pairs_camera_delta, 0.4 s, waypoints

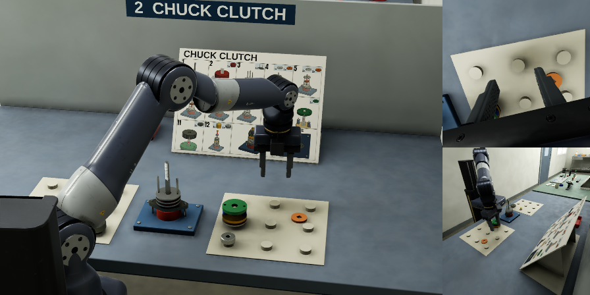R 135 59 1821, 1 83 56, 100 3 -6, 52. Base. Camera 1012, 0 -88 -47

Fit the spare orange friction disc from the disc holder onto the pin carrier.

position x=+58 y=+71 z=-33 rotation rx=-5.8 ry=+0.3 rz=+0.5 | base forward=+0 left=+0 turn_left=+0.0
